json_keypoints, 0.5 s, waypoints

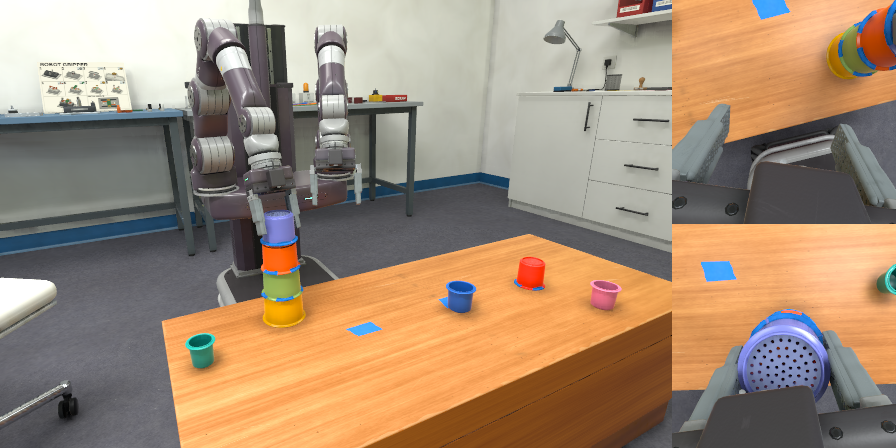R 468 -129 219, 35 4 -94, 14 -99 2, 68. L 398 40 238, 32 -13 -94, -39 -92 0, 94. Base. Camera 1261 -360 486, -86 40 -31, 42 90 -2
{"right": {"points": [426.0, -133.2, 331.4, 461.9, -85.4, 218.5, 474.5, -172.5, 219.9]}, "left": {"points": [360.1, 56.3, 351.0, 375.9, -12.0, 238.2, 420.3, 92.5, 238.3]}, "base": [0.0, 0.0, 0.000]}

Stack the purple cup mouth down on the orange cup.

{"right": {"points": [426.6, -131.7, 336.9, 462.1, -87.3, 223.9, 473.6, -166.5, 224.7]}, "left": {"points": [360.4, 56.1, 350.6, 376.0, -12.4, 237.8, 420.6, 92.5, 237.9]}, "base": [0.1, 0.0, 0.000]}
